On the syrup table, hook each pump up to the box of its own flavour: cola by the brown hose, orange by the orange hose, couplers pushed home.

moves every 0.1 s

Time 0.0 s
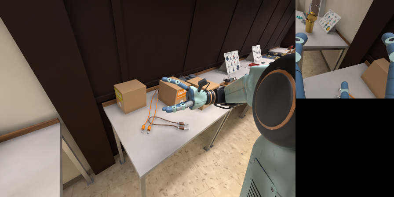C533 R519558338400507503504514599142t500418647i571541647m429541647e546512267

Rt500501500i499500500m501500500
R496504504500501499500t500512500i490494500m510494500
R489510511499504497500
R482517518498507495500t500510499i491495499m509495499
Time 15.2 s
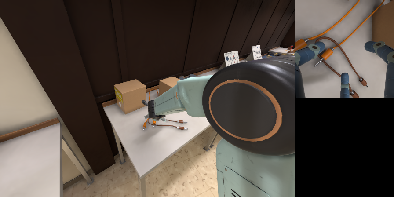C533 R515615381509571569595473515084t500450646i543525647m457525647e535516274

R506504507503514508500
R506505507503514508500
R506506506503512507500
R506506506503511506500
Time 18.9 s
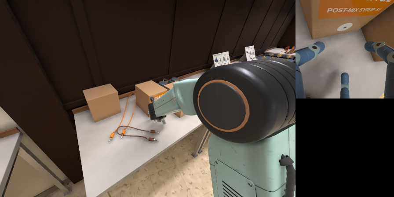C533 R522618385518569570598495479084t500450646i543525647m457525647e533518278

R517496493501513510500
R518496493502514510500
R518496493502514511500
R517497494502514511500
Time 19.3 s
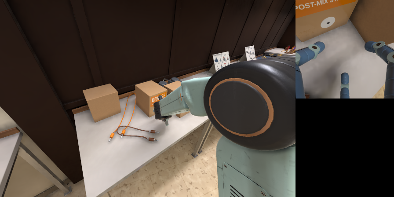C533 R530616381521570568591511461084t500450646i543525647m457525647e536516275

R516496495503514510500
R516496495503514510500
R515497495503514510500
R513497496503515509500
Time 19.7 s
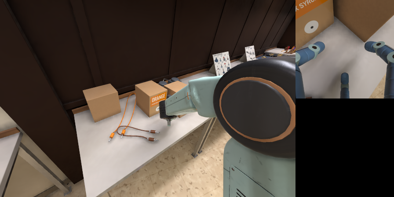C533 R537615379524570567578527444084t500450646i543525647m457525647e537514272

R512497497504515509500
R511497499504515509500
R510497500505515509500
R508498502505515508500
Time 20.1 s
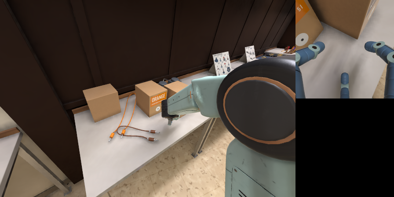C533 R542613378529570566559541431084t500450646i543525647m457525647e538514271

R505498504506515507500
R503498508507515507500
R498498512508514506500
R494498516508514505500
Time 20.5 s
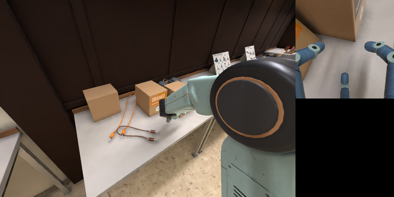C533 R543612381535567565540552425084t500450646i543525647m457525647e537515275

R489498520510514503500
R485499522512513503500
R484500523513512503500
R485502523513511503500
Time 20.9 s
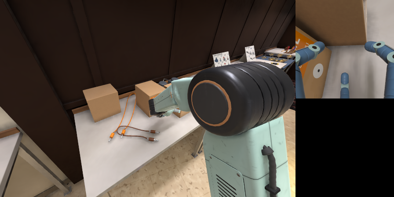C533 R539611389545559567522566428084t500450646i543525647m457525647e532521284

R488505522513509502500
R493508520511506502500
R500512516508504502500
R505513512505502501500
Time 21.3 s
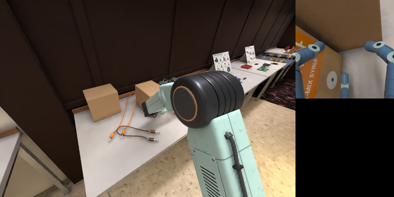C533 R535614399552549570511578438084t500450646i543525647m457525647e527527293

R504508507502501500500
hold
R500500500
hold
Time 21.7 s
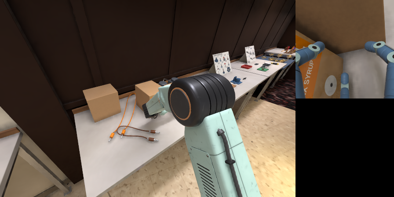C533 R536617401553547571509580440084t500450646i543525647m457525647e526529295

R502500501
R508500506500502500500
R513499511500504500500
R514500512
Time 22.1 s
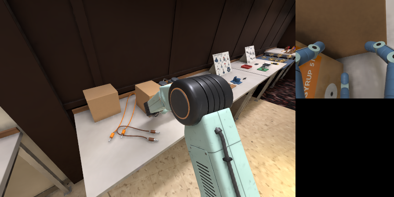C533 R539616404555547569508580440084t500450646i543525647m457525647e527530297

R511500509500501500500
R509499508500502500500
R510500510500504500500
R515501513500504500500
